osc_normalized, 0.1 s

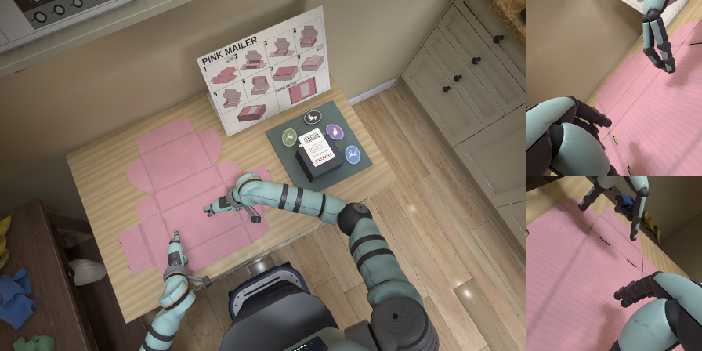R 470 -14 911, 0 1 -100, 29 96 1, 81, tips 13 -11 103, 18 89 104, 4 90 105. L 425 151 924, 27 -2 -96, -96 13 -27, 61, tips 13 11 103, 13 -89 104, 5 -37 63. Base. Camera 262 -54 1940, 24 -12 -96, -45 -89 0

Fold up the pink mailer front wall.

[0.037, -0.098, 0.008, -0.015, 0.008, -0.023, -1.00, 0.000, 0.000, 0.000, 0.000, 0.000, 0.000, 0.000, 0.000, 0.000, 0.044, 0.086, 0.004, 0.005, 0.052, -0.037, -0.51, 0.000, 0.000, 0.000, 0.000, 0.000, 0.000, 0.000, 0.000, 0.000, 0.000, 0.000, 0.000]
